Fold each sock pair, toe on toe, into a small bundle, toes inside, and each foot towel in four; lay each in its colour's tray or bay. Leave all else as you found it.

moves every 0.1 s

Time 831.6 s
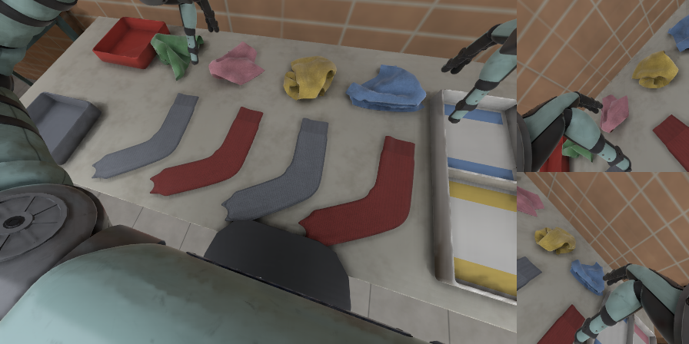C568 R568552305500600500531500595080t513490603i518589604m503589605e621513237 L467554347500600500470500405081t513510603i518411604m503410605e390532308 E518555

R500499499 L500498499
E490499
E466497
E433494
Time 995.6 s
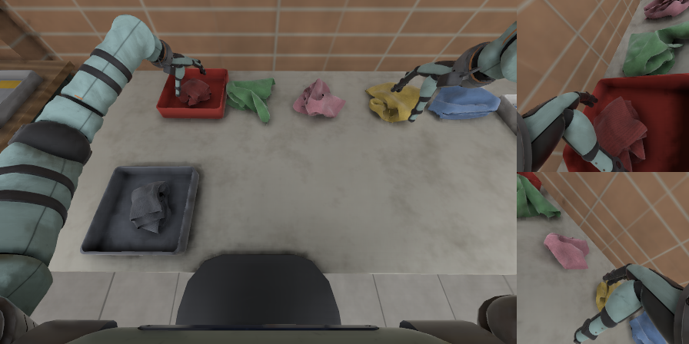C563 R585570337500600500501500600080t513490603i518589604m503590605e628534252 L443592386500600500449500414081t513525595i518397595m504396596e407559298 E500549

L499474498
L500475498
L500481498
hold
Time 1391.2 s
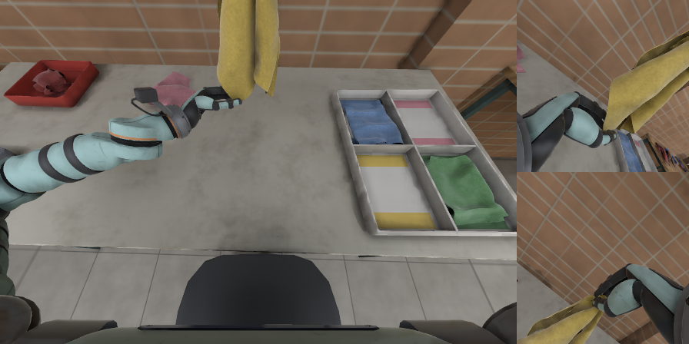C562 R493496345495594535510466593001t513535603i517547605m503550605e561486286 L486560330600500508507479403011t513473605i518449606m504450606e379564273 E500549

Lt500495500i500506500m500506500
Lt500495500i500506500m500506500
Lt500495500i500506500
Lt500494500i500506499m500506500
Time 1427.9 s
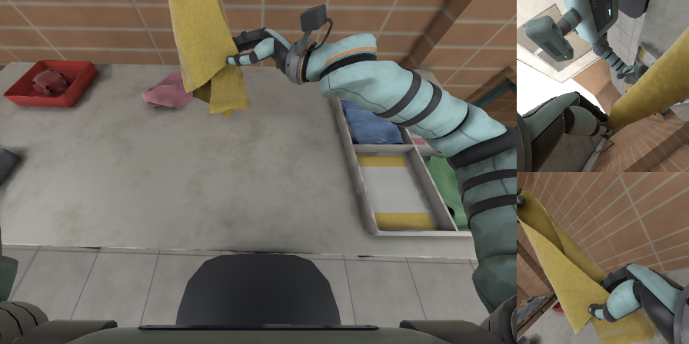C562 R486543339402521497497500600018t513524604i518555605m503555605e595558293 L473491346580526554444500583000t512466606i518456606m503465604e401527297 E500549

Rt500504500i500495500m500495500
Ri500495500m500495500
Rt500504500i500495500m500495500
Rt500504500i500495500m500495500
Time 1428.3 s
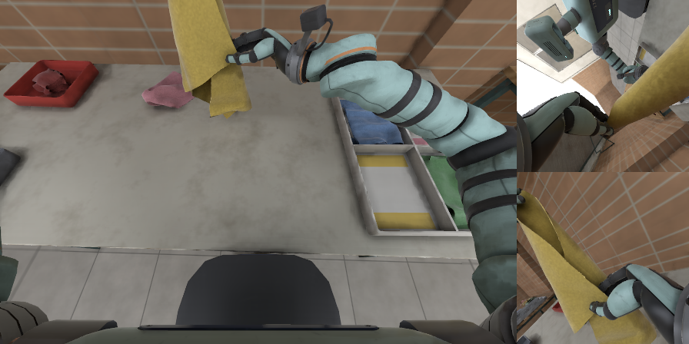C562 R486543339402521497497500600009t513528604i518549605m503549605e595558293 L473491346580526554444501583000t512466606i518456606m503465604e401527297 E500549

Rt500504500i500495500m500495500
Rt500504500i500495500m500495500
Rt500504500i500495500m500495500
Rt500504500i500494499m500495500
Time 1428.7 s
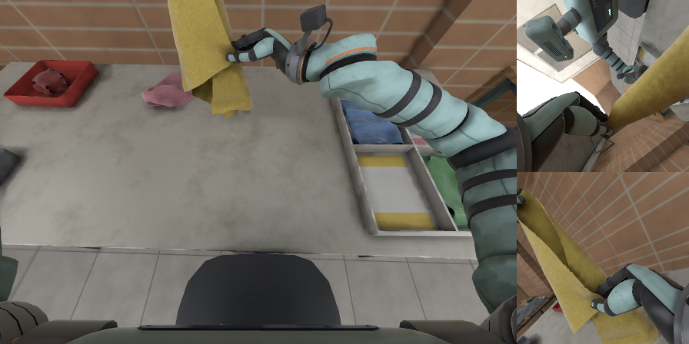C562 R486543339402521497497500600000t513532604i518545606m503544605e595558293 L473491346580526554444501583000t512466606i518456606m503464604e401527297 E500549

Rt500505500i500494499m500494500
Rt500506500i500494498
hold
Rt501512496i499493497m501495497
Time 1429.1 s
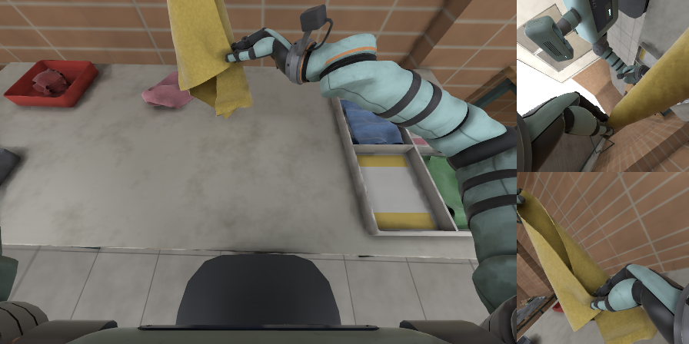C562 R486543339402521497497500600000t512531606i519540605m503540607e595558293 L473491346580526554444500583000t512466606i518456606m503465604e401527297 E500549

Rt502520493i498490496m501493496
Rt503526490i497486494m501491495
hold
Rt503525490
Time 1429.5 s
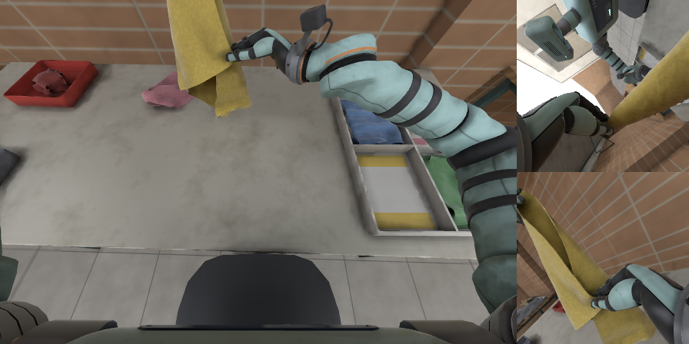C562 R486543339402521497497500600000t512533606i518539604m505540607e595558293 L473491346580526554444500583000t512466606i518456606m503465604e401527297 E500549

hold
R502497498500500499500 L499499499500494500500e500507502
R503495498500500498500 L498500500499486501500e497514500
R503494497500500498500 L497499500499483501500e495512499
